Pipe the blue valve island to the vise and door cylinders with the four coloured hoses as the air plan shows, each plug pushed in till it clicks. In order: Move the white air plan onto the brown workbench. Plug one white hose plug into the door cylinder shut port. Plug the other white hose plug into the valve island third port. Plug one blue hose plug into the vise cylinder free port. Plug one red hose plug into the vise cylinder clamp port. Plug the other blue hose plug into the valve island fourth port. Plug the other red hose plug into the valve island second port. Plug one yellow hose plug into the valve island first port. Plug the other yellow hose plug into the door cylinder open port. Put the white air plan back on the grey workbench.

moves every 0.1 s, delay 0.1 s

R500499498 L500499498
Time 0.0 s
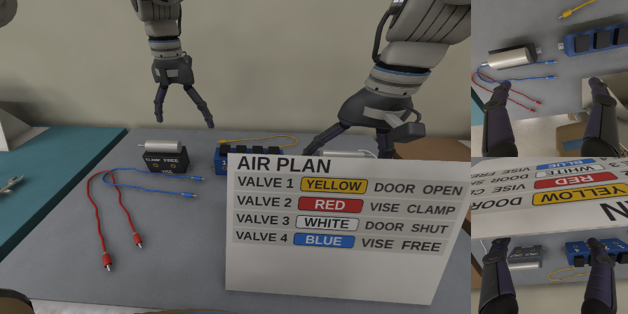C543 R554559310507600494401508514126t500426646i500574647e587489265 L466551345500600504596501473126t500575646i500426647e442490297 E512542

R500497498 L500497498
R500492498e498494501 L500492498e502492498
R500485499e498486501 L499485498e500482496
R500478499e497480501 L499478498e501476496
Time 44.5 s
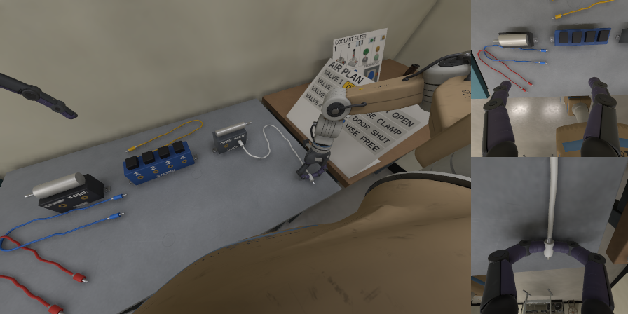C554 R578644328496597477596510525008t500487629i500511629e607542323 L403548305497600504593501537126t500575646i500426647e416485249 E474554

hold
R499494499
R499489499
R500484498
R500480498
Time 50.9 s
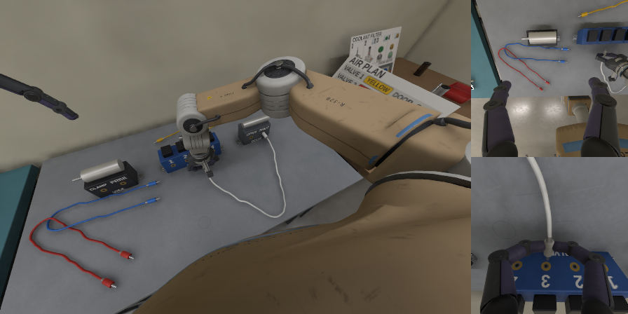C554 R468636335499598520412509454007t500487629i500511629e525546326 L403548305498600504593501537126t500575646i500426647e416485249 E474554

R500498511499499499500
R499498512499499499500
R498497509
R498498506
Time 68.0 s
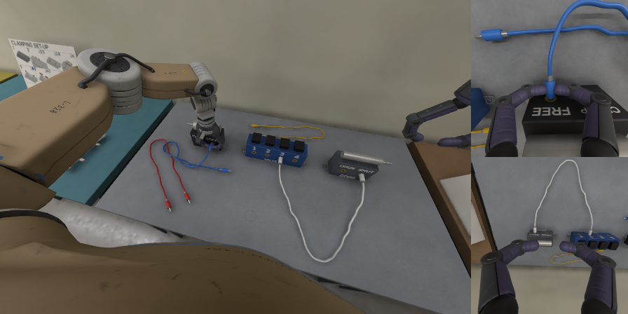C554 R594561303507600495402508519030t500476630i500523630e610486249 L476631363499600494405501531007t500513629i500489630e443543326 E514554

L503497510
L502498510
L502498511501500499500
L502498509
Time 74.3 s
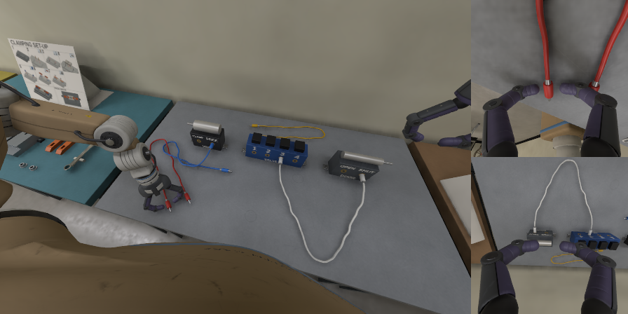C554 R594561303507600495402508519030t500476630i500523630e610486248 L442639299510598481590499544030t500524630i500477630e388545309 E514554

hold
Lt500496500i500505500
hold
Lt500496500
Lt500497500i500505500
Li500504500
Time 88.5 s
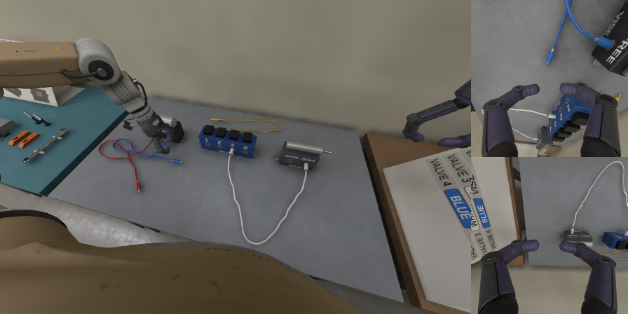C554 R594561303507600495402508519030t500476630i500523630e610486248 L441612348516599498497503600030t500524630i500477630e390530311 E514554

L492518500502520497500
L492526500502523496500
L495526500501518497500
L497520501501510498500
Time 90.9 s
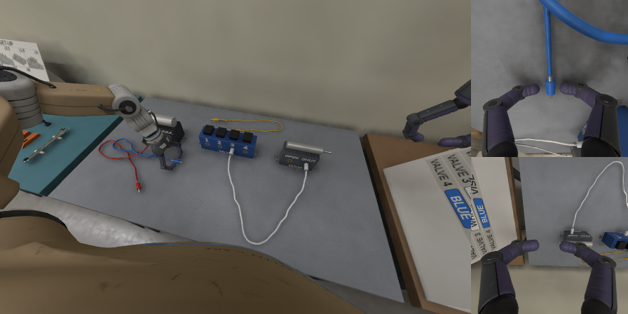C554 R594561303507600495402508519030t500476630i500523630e610486248 L440639346521598494533499594030t500524630i500477630e395544314 E514554

hold
hold
Lt500495500i500505500
hold
Lt500495500
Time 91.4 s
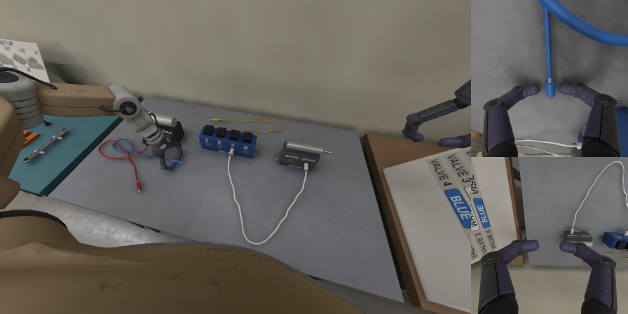C554 R594561303507600495402508519030t500476630i500523630e610486248 L439639346520598494533499594023t500520630i500480630e395544314 E514554

Li500504500
Lt500498500i500504500
Lt500498500i500504500
Lt500497500i500504500
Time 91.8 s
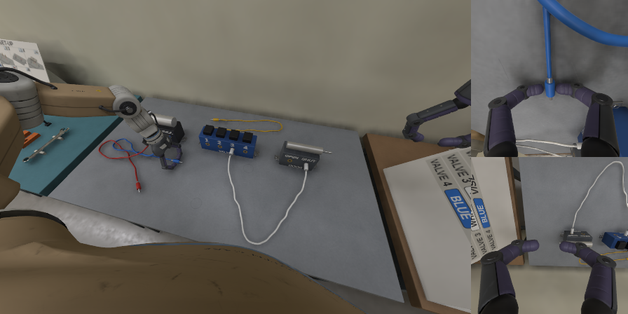C554 R594561303507600495402508519030t500476630i500523630e610486248 L439639346521598494533499594016t500517630i500485630e395544314 E514554

Lt500497500i500504500
Lt500496500i500504500
Lt500498499i500504498
Lt500492495i500514491
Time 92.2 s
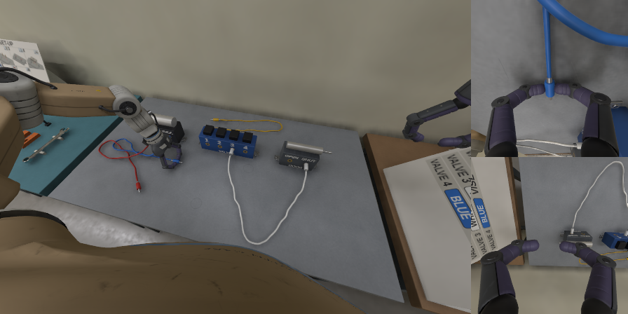C554 R594561303507600495402508519030t500476630i500523630e610486248 L439639346521598494533499594011t500515630i500487631e394544314 E514554

Lt500486490i500523483
L501498499t500485489i500524482
L501497499t500484489i500525483
Lt500484490
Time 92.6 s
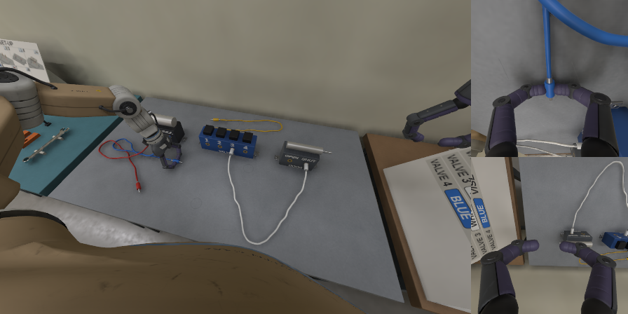C554 R594561303507600495402508519030t500476630i500523630e610486248 L440639346521598494533499594008t500513628i500489629e395544314 E514554

hold
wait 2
L500494498
L500489498
L500484499
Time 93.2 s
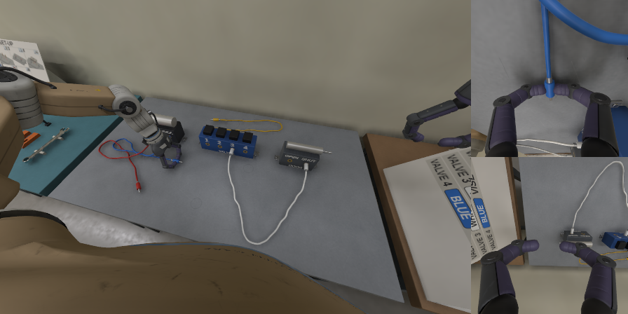C554 R594561303507600495402508519030t500476630i500523630e610486248 L439637346521598494533499594008t500513628i500489629e394543313 E514554

L500480499
L500478498
L500478498
L501486499
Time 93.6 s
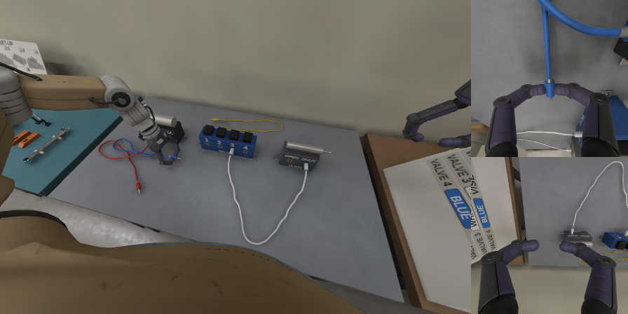C554 R594561303507600495402508519030t500476630i500523630e610486248 L439629346521598494533499594008t500513628i500489629e392539312 E514554

hold
L501498499
hold
L501498497
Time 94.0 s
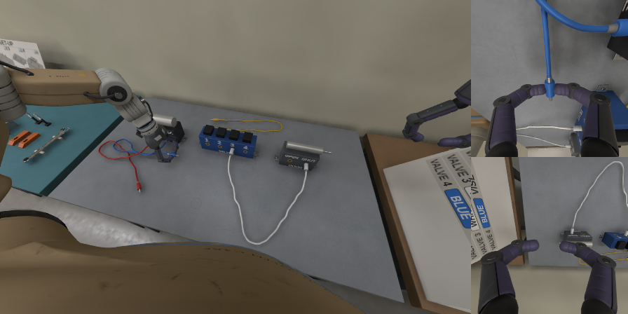C554 R594561303507600495402508519030t500476630i500523630e610486248 L439627346521598494533499594008t500513628i500489629e392538312 E514554

L504496489500499500500e498496499
L508495479500498500500
L512493469500497500500
L514491462500496500500
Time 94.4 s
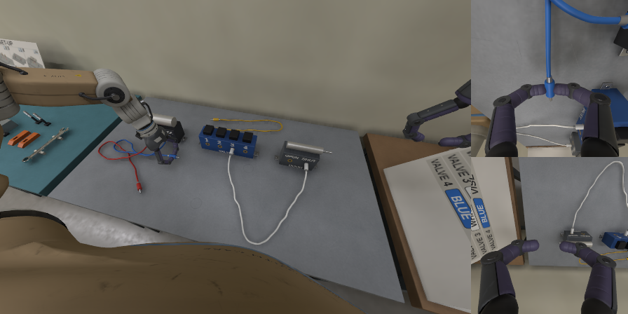C554 R594561303507600495402508519030t500476630i500523630e610486248 L443626338521598495530499595008t500513628i500489629e388537310 E514554

L516492461500495500500
L519493461499495500500
L521495462499496500500
L523496463499496500500
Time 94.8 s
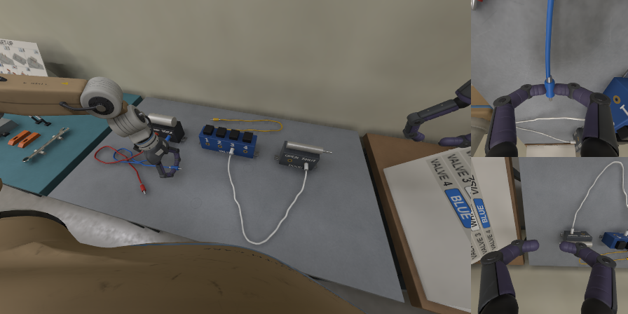C554 R594561303507600495402508519030t500476630i500523630e610486248 L450623323521598496524499597008t500513628i500489629e386537308 E514554

L526497465499496500500
L529498466500495500500e520500517
L530499470500495500500e529500520
L532499472499496499500e533501521
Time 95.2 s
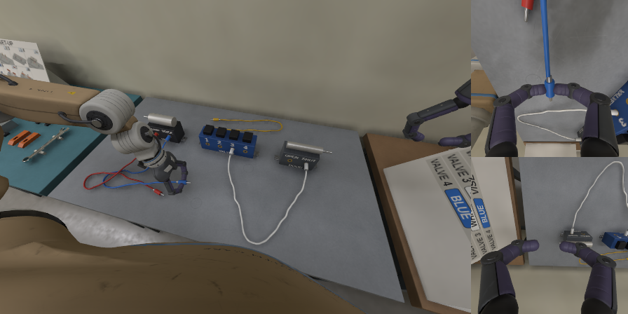C554 R594561303507600495402508519030t500476630i500523630e610486248 L460623310521598498517499598008t500513628i500489629e394538314 E514554

L535499475499496499500e541502522
L537499478500495500500e549503523
L540498482500495500500
L541498485500495499500
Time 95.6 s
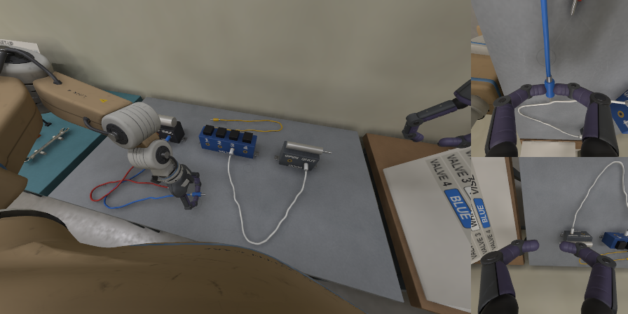C554 R594561303507600495402508519030t500476630i500523630e610486248 L475623301521598499511499599007t500513628i500489629e414539323 E514554

L542498488500495499500
L541497492500496500500
L541497495500496500500
L540496497500495500500
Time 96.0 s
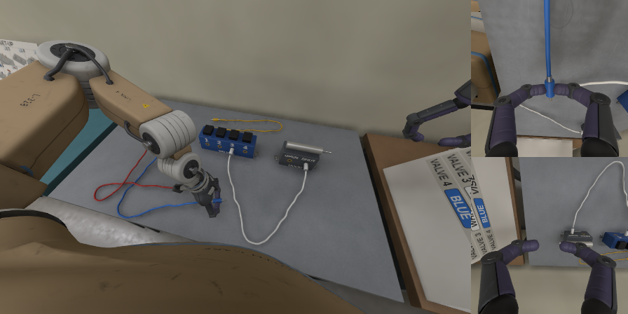C554 R594561303507600495402508519030t500476630i500523630e609486248 L495623297521598500504499600007t500513628i500489629e436539326 E514554

L533496498500496499500
L524497499500497499500e522495497
L511498499e511496498
Le504499499
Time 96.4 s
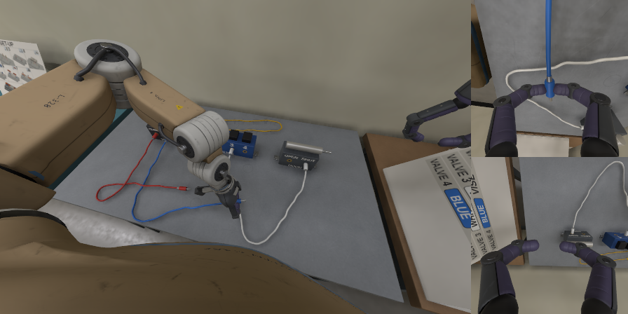C554 R594562303507600495402508519030t500476630i500523630e609486248 L506622297521598501499500600007t500513628i500489629e447538324 E514554

hold
Lt500485491i500525481
L499499499
hold
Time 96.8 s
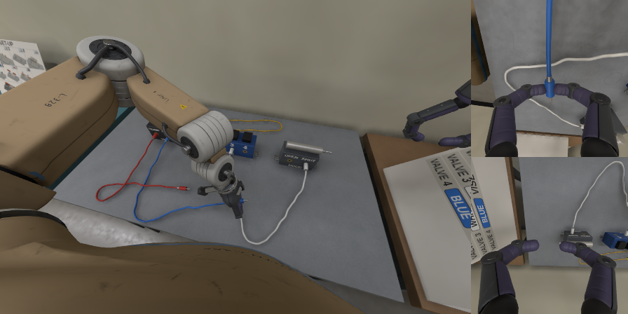C554 R594561303507600495402508519030t500476630i500523630e609486248 L506622297522598501499500600007t500513629i500489629e447538324 E514554

L498499499
L497500499
hold
hold
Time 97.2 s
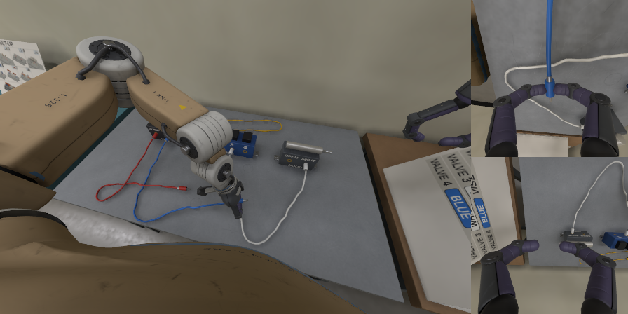C554 R594561303507600495402508519030t500476630i500523630e609486248 L505622297522598501499500600007t500513629i500489629e447538324 E514554

hold
hold
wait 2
L500497500500499501500
L504487503500491502500
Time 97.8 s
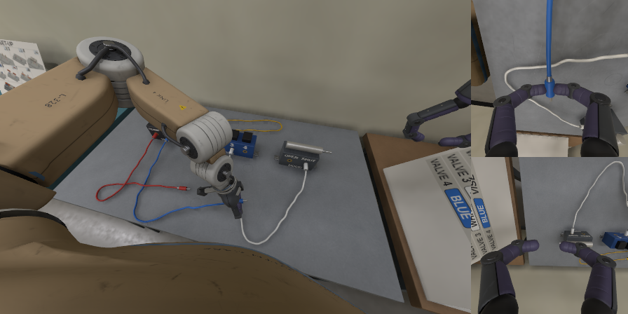C554 R594561303507600495402508519030t500476630i500523630e609486248 L506622297521598501498500600007t500513629i500489629e447537324 E514554

L509478508499482502500
L516480518498472503500
L520488528497463504500
L519499536498460504500
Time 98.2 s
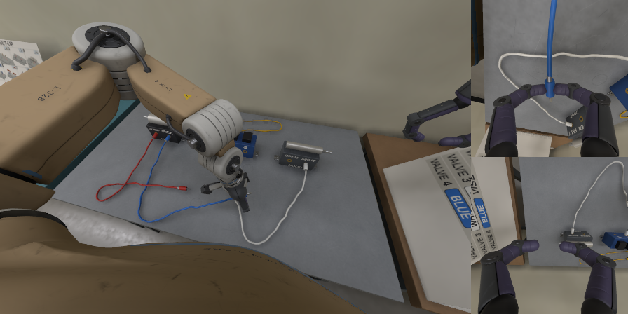C554 R594561303507600495402508519030t500476630i500523630e609486248 L511616303517599504467501595007t500513629i500489629e454532322 E514554

L513510540499460503500
L505518544501459501500
L497522546502461501500
L489522547503467500500
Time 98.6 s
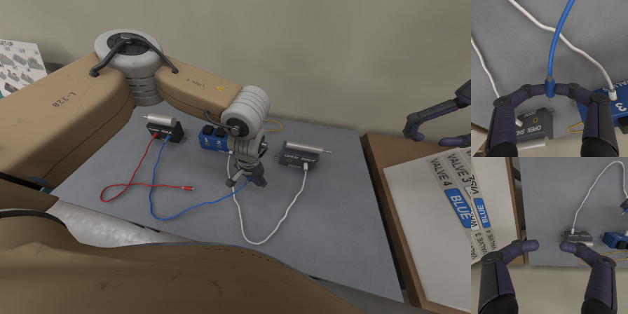C554 R594561303507600495402508519030t500476630i500523630e609486248 L515621322508599510420500560007t500513629i500489629e460537320 E514554

L484520547503474499500
L484516538502485499500
L489512527
L494507514e499501500
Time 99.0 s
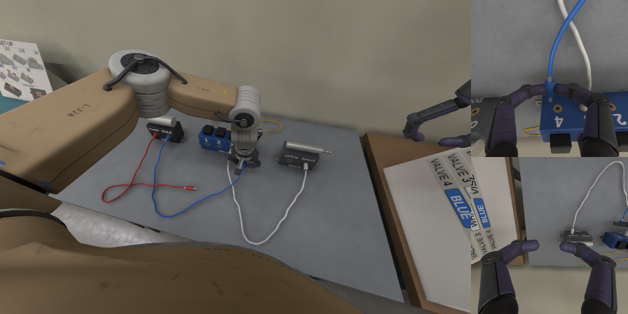C554 R594561303507600495402508519030t500476630i500523630e609486248 L509629340504599513405500531007t500513629i500489629e457543321 E514554

L497502504e502500500
hold
L498499498501500500500
L498498499
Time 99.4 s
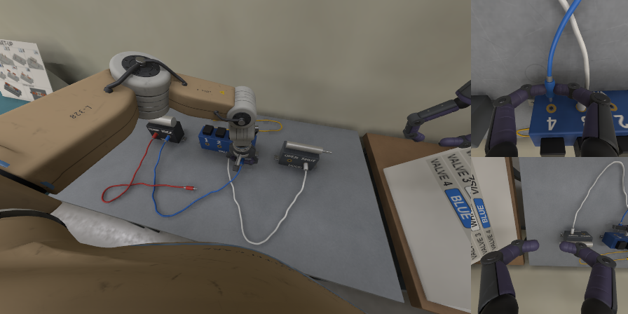C554 R594561303507600495402508519030t500476630i500523630e609486248 L508630342504599515405499532007t500513629i500489629e457542321 E514554

hold
hold
hold
L501498505497499500500
L502498511495499501500
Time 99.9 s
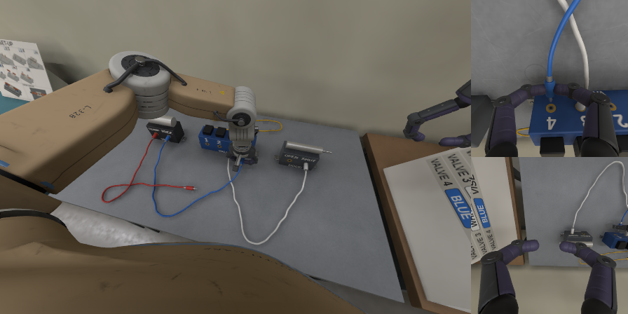C554 R594561303507600495402508519030t500476630i500523630e609486248 L509630344504599513405499531007t500513629i500489629e458542321 E514554

L502498511
L501498508499500500500
L501498506
L500499505
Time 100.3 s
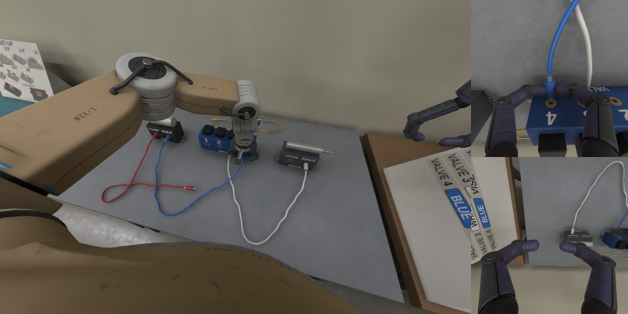C554 R594561303507600495402508519030t500476630i500523630e609486248 L510630348503599510405500531007t500513629i500489629e461542320 E514554

L500499504
L500498503
L500498502
hold
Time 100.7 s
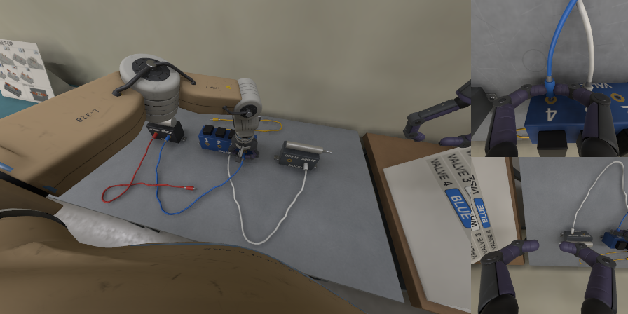C554 R594561303507600495402508519030t500476630i500523630e609486248 L510630349503599510405500531007t500513629i500489629e462543319 E514554

hold
L500498504
L500498506
L500498507
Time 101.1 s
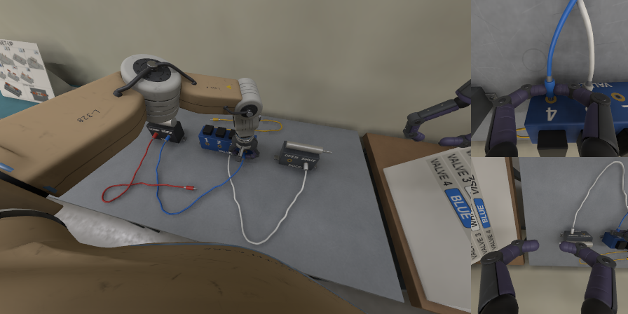C554 R594561303507600495402508519030t500476630i500523630e609486248 L511630351503599510405500531007t500513629i500489629e463543319 E514554

L500497507
L501497508
L501498510
L502498511
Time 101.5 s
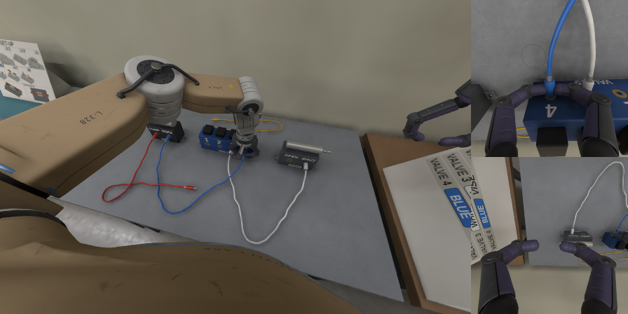C554 R594561303507600495402508519030t500476630i500523630e609486249 L511630353503600509405500531008t500513629i500489629e465543319 E514554

L501497510
L501497510t500484490i500524482
L501498508
L500498504
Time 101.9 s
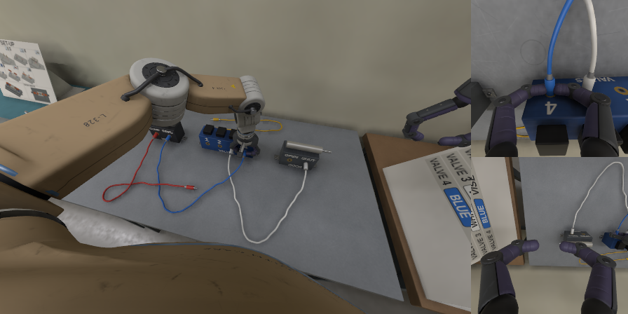C554 R594561304507600495402508519030t500476630i500523630e609486250 L512630354503600509405500531008t500513629i500489629e467544319 E514554

L499498500
L498499496
L498499494
hold
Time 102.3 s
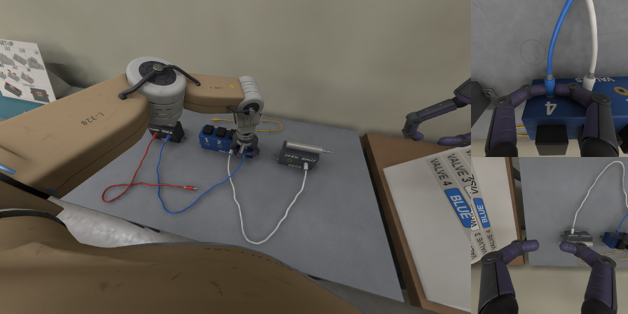C554 R594561303507600495402508519030t500476630i500523630e609486248 L511630352503599510405500531008t500513629i500489629e464543318 E514554

L498499495
hold
hold
L498499496t500488493i500520487
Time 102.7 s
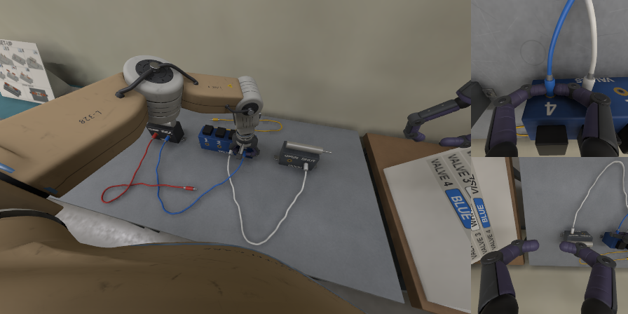C554 R594561303507600495402508519030t500476630i500523630e609486247 L511630352503599510405500531008t500513629i500489630e463543318 E514554

L499499497t500496498i500508497
Lt500501500i500499500
L498499497t500503500i500497500
Lt500505500i500495500
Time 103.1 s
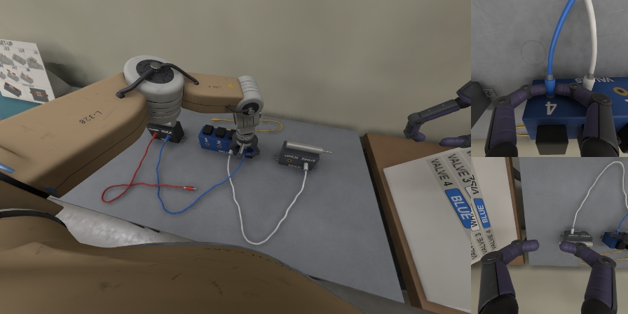C554 R594561303507600495402508519030t500476630i500523630e609486248 L511630352503599510405500531013t500516629i500487630e464543319 E514554

L498498498t500510501i500489500
L499492498i500489500
L498485497t500504500i500493500
L497476495i500498500
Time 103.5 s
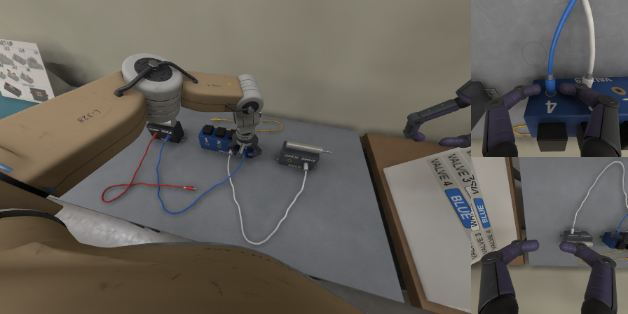C554 R594561303507600495402508519030t500476630i500523630e609486248 L511626351503599510405500531031t500524630i500477630e463541319 E514554

L496470493500501500500t500499500
L491470491499507502500e492476504
L482474490498515503500e485472504
L467483485498523504500e471475507
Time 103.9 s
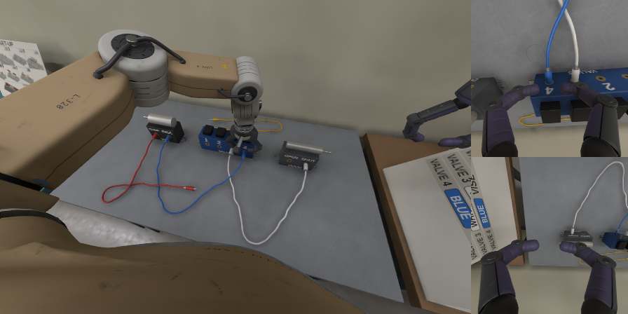C554 R594562303507600495402508519030t500476630i500523630e609486248 L506615348502600509411498545030t500523630i500477630e457531321 E514554

L453492480497528504500
L448499478497532504500
L448503478497534505500
L450505477496536505500
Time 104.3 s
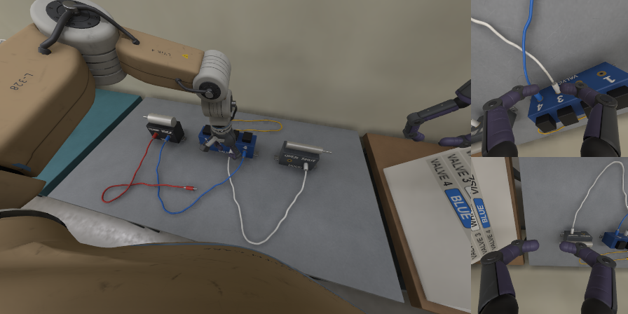C554 R594561303507600495402508519030t500476630i500523630e610486248 L486615338499600506441495581030t500523630i500477630e438525324 E514554

L451506476496537504500
L452504472496536503500
L453503468496534503500
L457505465497532503500
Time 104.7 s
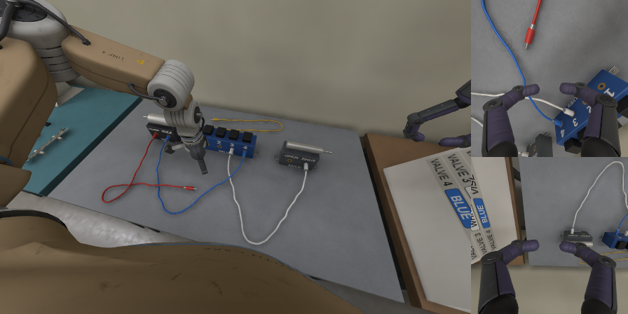C554 R594561303507600495402508519030t500476630i500523630e610486248 L467617325497600502490498599030t500523630i500477630e420524323 E514554

L463510465497531502500
L475516474497523502500
L487520486498514501500
L496514494499507501500
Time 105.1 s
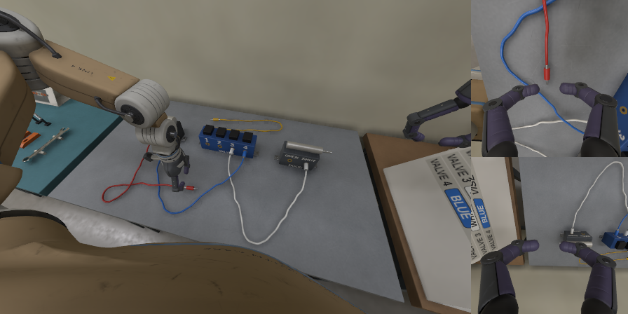C554 R594561303507600495402508519030t500476630i500523630e610486248 L458625316496600500520501598030t500523630i500477630e411529322 E514554

hold
hold
hold
hold
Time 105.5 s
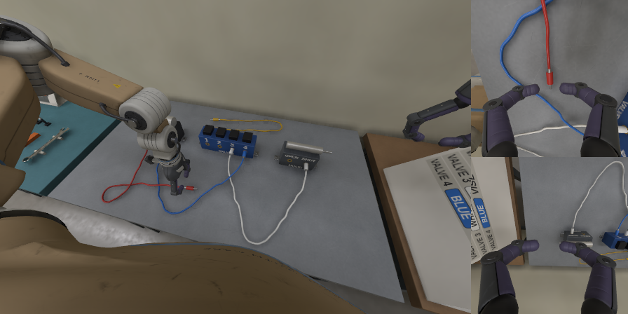C554 R594561303507600495402508519030t500476630i500523630e610486248 L458625316495600500521501598030t500523630i500477630e412530322 E514554

hold
hold
L501498499
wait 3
L501504499
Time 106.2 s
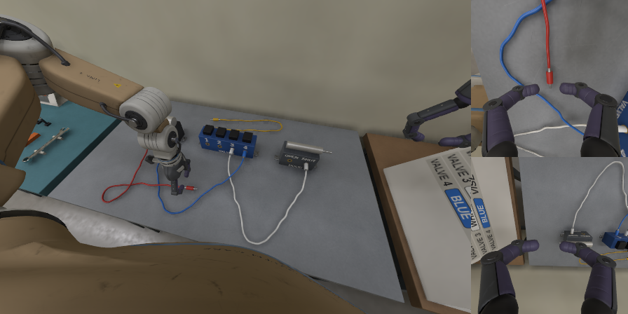C554 R594561303507600495402508519030t500476630i500523630e610486248 L458625316495600500520501598030t500523630i500477630e412530322 E514554

L502511499
L503516499500499500500
L504518499
L503520499
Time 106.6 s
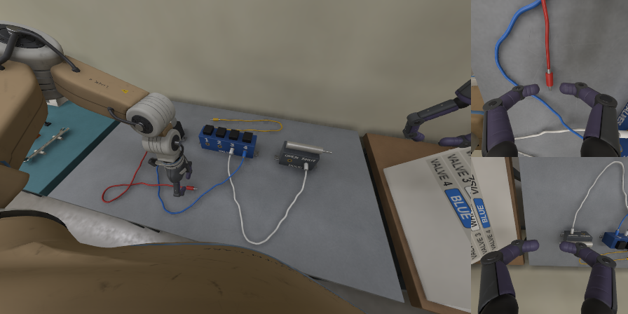C554 R594561303507600495402508519030t500476630i500523630e610486248 L459630316495600500520501598030t500523630i500477630e414535323 E514554

L502521498500500499500
L501515499
L500509499
L499503499
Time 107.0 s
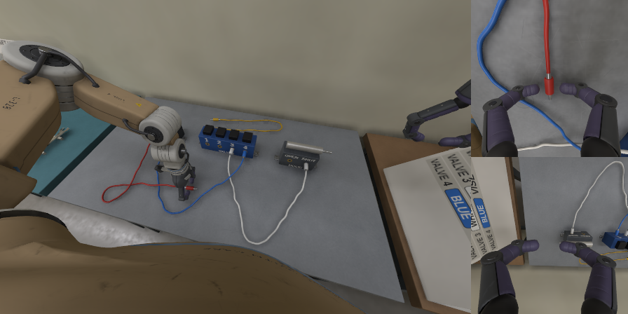C554 R594561303507600495402508519030t500476630i500523630e610486248 L460639316496600500520501598030t500523630i500477630e415540323 E514554

hold
hold
L500499499
Lt500495500i500504500
hold
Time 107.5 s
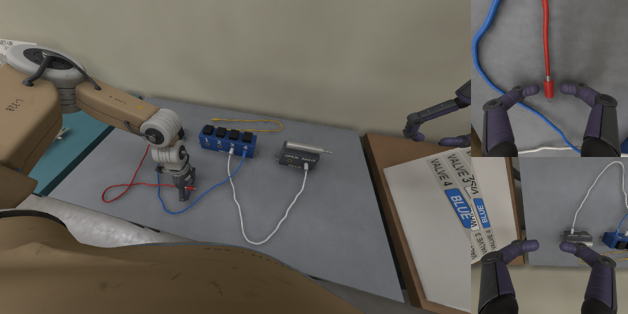C554 R594561303507600495402508519030t500476630i500523630e610486248 L460639316496600500520501598030t500523630i500477630e415541323 E514554

Li500504500
Lt500497500i500504500
Li500504500
Lt500498500i500504501
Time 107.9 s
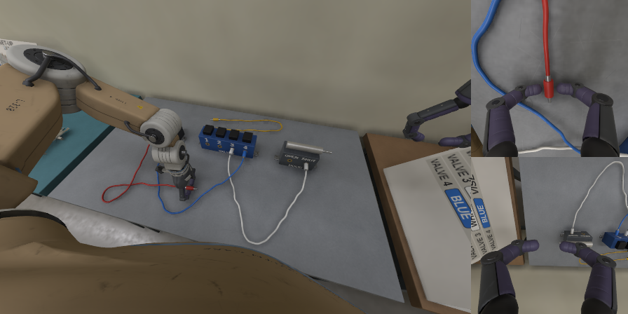C554 R594561303507600495402508519030t500476630i500523630e610486248 L460639316496600500520501598018t500517630i500483630e415541323 E514554

Lt500497500i500504500
Lt500497500i500505500
Lt500496500i500505500
Lt500501500i500501500
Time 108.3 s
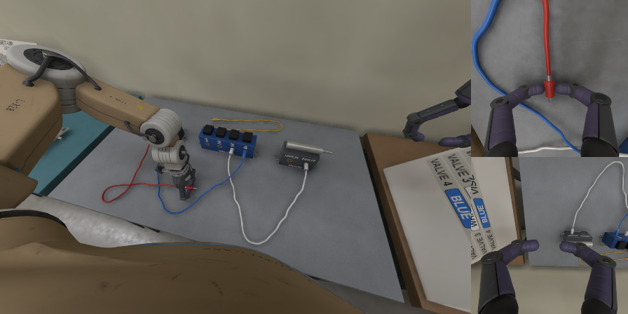C554 R594561303507600495402508519030t500476630i500523630e610486248 L460639316496600500520501598012t500515630i500487631e415541323 E514554

Lt500495496i500510494
Lt500488491i500520486
Lt500483488i500525481
Li500523483
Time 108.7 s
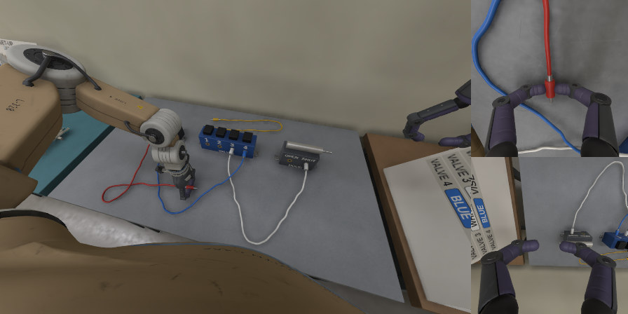C554 R594561303507600495402508519030t500476630i500523630e610486248 L460639316496600500520501598008t500514628i500489629e415541323 E514554

Lt500483490i500524483
hold
hold
L500494499
L500489498
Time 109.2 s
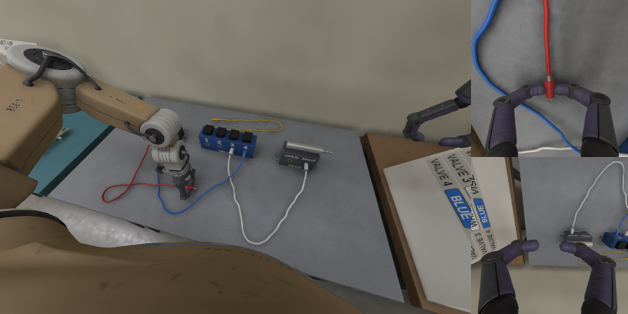C554 R594561303507600495402508519030t500476630i500523630e610486248 L460639316496600500520501598008t500513629i500489629e415540323 E514554

L499484498
L499481499e501485500
L500478499
L500478499
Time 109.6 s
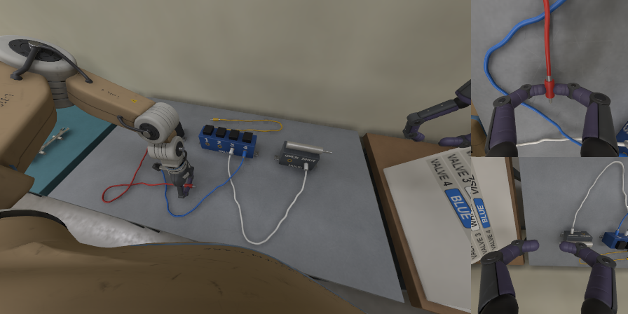C554 R594561303507600495402508519030t500476630i500523630e610486248 L460631315496600500520501598008t500513629i500489629e414534323 E514554

L500486499
hold
hold
hold
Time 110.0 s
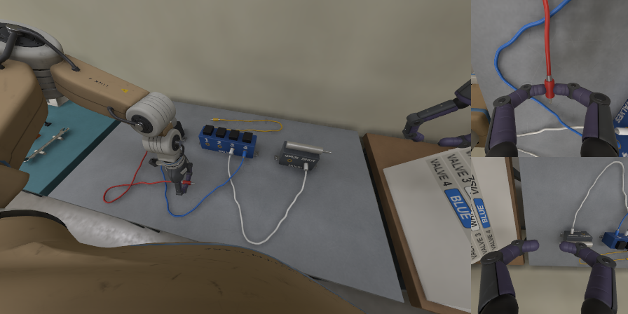C554 R594561303507600495402508519030t500476630i500523630e610486248 L460628315496600500520501598008t500513629i500489629e414532323 E514554

L502489504500490500500
L505481510500480500500
L510485520500470500500
L515496528500464501500
